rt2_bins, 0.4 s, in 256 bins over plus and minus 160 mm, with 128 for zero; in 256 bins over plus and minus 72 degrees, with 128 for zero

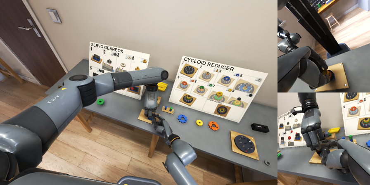R 419 -17 38, 20 80 -56, 98 -22 3, 0, tips 35 77 94, 30 110 121, 6 40 65, -13 38 59. L 495 11 61, 0 0 -100, 99 12 0, 14, tips 17 -30 123, 25 -61 124, 6 -60 123, -14 -43 56. Base. Camera 125 10 671, 63 9 -77, 14 -99 0

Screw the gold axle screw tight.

0 128 128 128 128 128 128 255 128 128 128 128 128 128 128 128 128 128 128 128 127 127 135 128 127 189 186 128 134 128 129 122 128 128 122 128 128 129 131 128 128 128
